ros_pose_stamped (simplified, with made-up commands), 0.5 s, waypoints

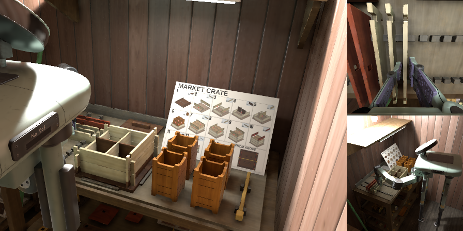R 658 143 64, 0 0 -100, -99 15 0, 17. Base. Camera -379 -470 663, 90 15 -41, 19 -98 6
pose: {position: {x: 0.6579, y: 0.1429, z: 0.0635}, orientation: {x: 0.653, y: -0.758, z: 0.001, w: 0.002}}
gripper: {position: 0.0175}
base: {forward: 0.0000, left: 0.0000, turn_left: 0.000}

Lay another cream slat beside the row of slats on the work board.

pose: {position: {x: 0.6481, y: 0.1219, z: 0.1190}, orientation: {x: 0.606, y: -0.795, z: -0.002, w: 0.000}}
gripper: {position: 0.0225}
base: {forward: -0.0002, left: -0.0001, turn_left: 0.000}
